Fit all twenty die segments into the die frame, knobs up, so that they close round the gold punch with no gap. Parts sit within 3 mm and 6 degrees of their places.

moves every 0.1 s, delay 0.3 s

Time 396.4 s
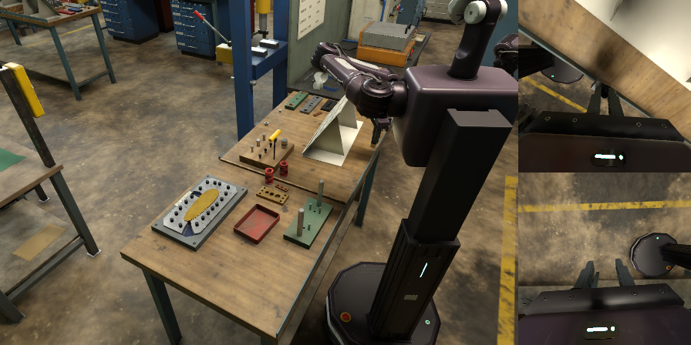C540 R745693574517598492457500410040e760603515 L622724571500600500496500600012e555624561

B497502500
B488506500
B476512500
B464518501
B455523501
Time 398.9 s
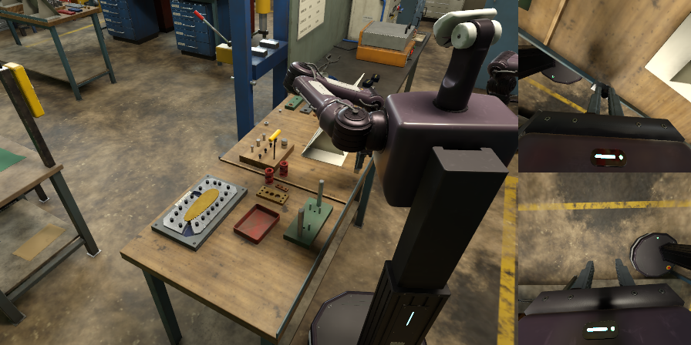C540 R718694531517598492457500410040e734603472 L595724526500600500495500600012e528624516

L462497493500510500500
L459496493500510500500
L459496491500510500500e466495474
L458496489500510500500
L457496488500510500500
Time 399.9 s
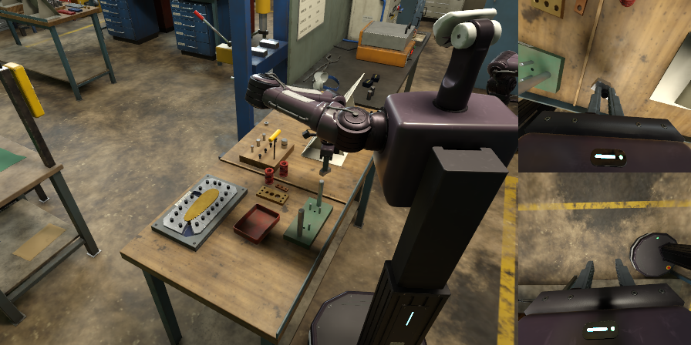C540 R718693531517598492457500410040e734603472 L555721518501600500529500596012e494624486

L460498482500510500500
L462499481500510500500
L463498481500511500500
L463498481500511500500e497509455
L462499482500510501500e500501459
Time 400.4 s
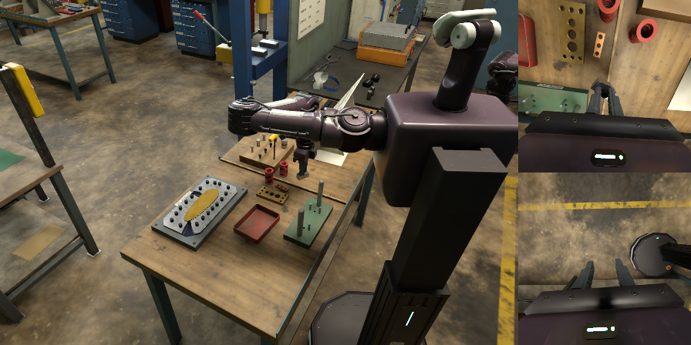C540 R718693531517598492457500410040e734603472 L532720509501600500547500588012e484632457

Re499501502 L459500485500510501500e502494466
L458500488500511500500e503488472
Re499502501 L457500490500511500500e503485478
L457499493501511501500e503481486
L457501493500511501500e502483492
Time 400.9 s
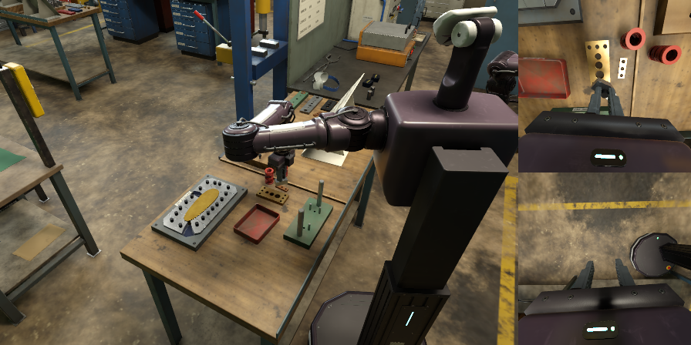C540 R718693531517598492457500410040e734603472 L510720500501600499564500577012e484632434

Re499501501 L457500498501510500500
L459500498500510500500e501495500
L461497499500510500500
L460497501500511501500
L459499502500511501500
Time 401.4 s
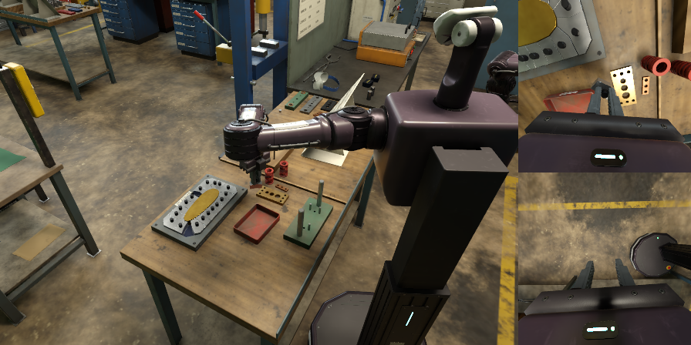C540 R718694531517598492457500410040e734604472 L486721498501600500578499562012e486626429

L459499500500510500500
L459499499500510500500
L458499499500510501500
L458499499501510501500
L459499500501510500500
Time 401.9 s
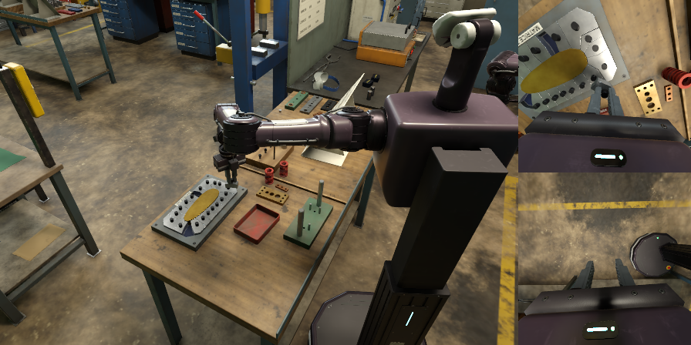C540 R718693531517598492457500410040e734603472 L463721498501600499589499545012e485624434

L459499501500510500500
L459499501500511501500
L461501501500511501500
L473508500500509501500
L486516500500507501500
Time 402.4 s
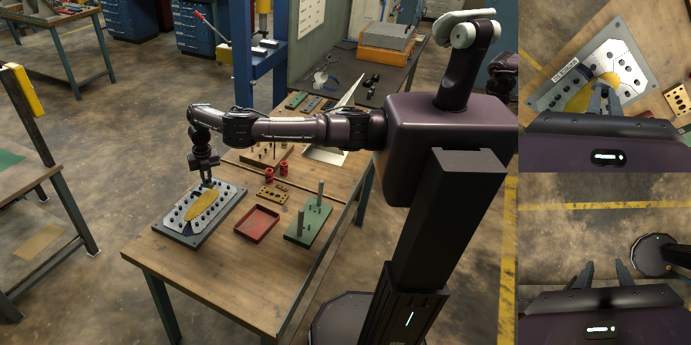C540 R718693531517598492457500410040e734603472 L439721499501600500597499526012e483627445

L495515499500505501500
L499510498500503501500
hold
hold
L502498499
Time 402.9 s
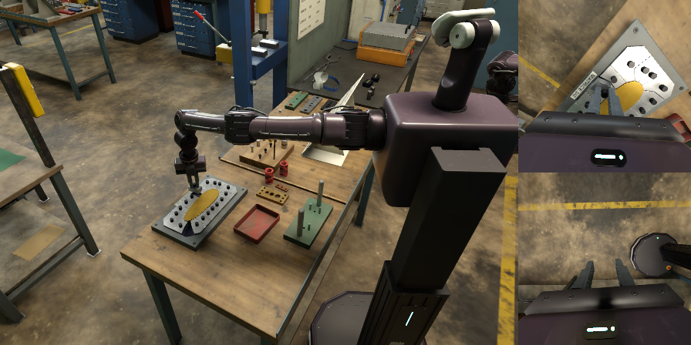C540 R718693531517598492457500410040e734603472 L430728499500600499599500514012e484632455

L502499499
hold
hold
hold
hold
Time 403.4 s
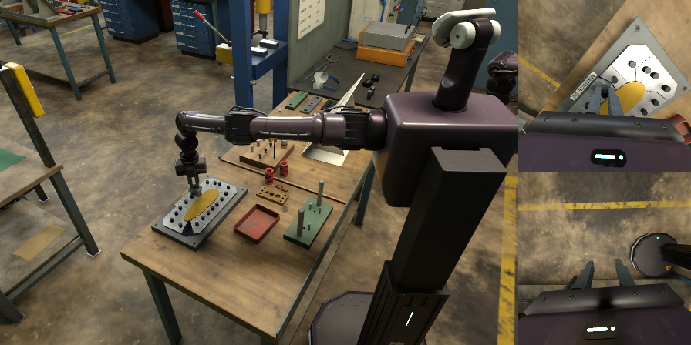C540 R718693531517598492457500410040e734603472 L430729499500600499599500514012e484632455

L503498499
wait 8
L501499498500501500500
L501501499
L501502499
L501502498
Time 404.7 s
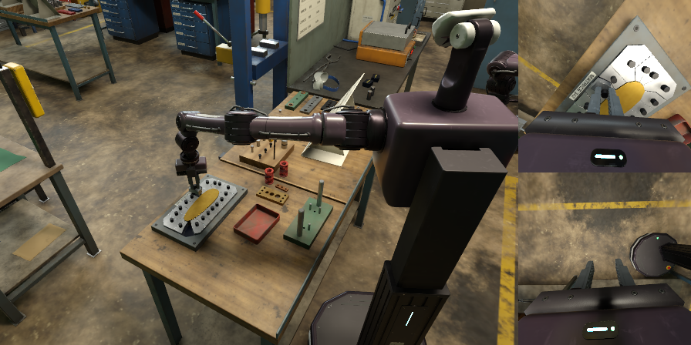C540 R718693531517598492457500410040e734603472 L431729499500600499599500513012e484632454

L502501498
L502500498
L502499498
hold
hold
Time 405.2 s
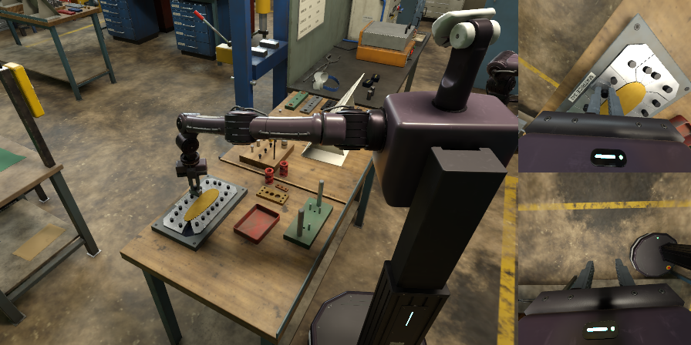C540 R718693531517598492457500410040e734603472 L431730499500600499599500513012e484632455

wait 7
L501498498
L501499498
hold
L502500499
L502501499
L501501499
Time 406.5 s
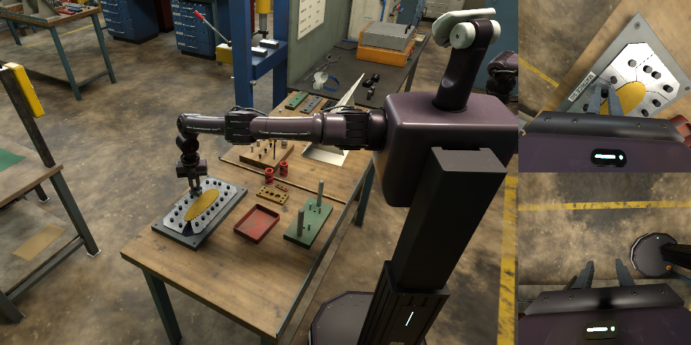C540 R718693531517598492457500410040e734603472 L431731499500600499599500513012e484632454

L501502499500500499500
L501503499
L501503499
L502503499
L502503498
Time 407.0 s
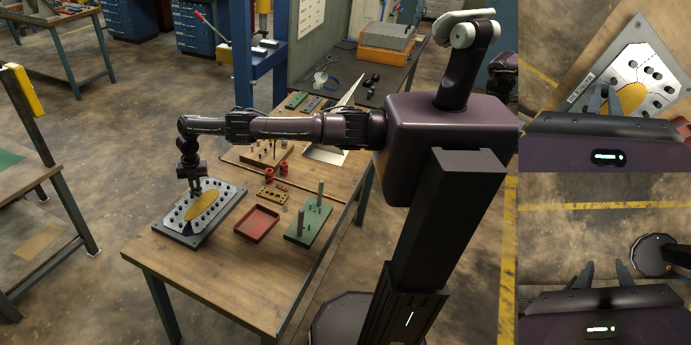C540 R718693531517598492457500410040e734603472 L431733499501600499599499513012e484633456

L501503498
L501503498
L501502499
L502501499
hold
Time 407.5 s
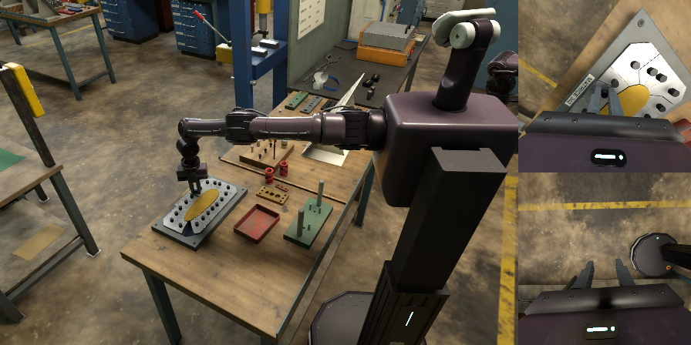C540 R718693531517598492457500410040e734603472 L431735499501600499599499513012e484634457

hold
L501500498
hold
hold
hold
hold
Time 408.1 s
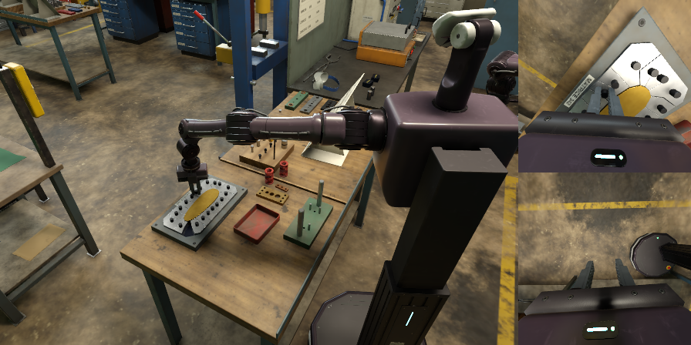C540 R718693531517598492457500410040e734603472 L431736499501600500599499513012e484634457

hold
L501499499500500500500
hold
hold
hold
L501498499
hold
hold
hold
L501499499500500500514
L501499499500500500505
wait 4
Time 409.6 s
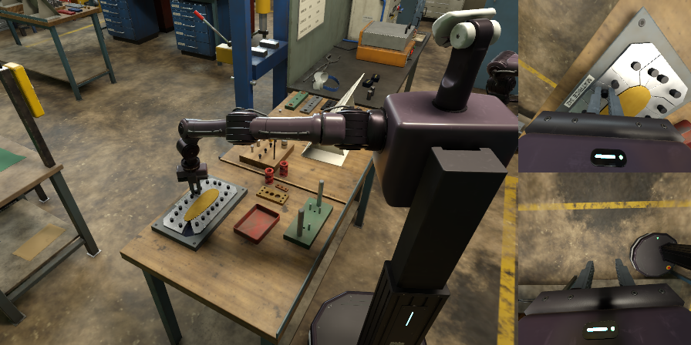C540 R718693531517598492457500410040e734603472 L431736499501600499599499513012e484634457

hold
hold
L501496498
L501488498
L503478499
L511467499500496500500
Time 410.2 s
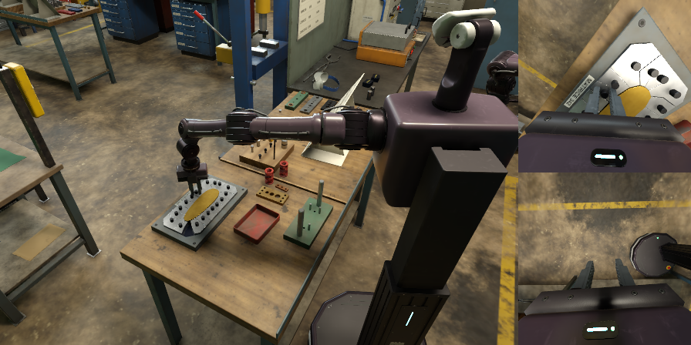C540 R718693531517598492457500410040e734603472 L431736499501600499599499513017e484634457

L521465498500492500500
L533478497500487501500
L542493497500483500500
L545498498500482500500
L544499499500482500500
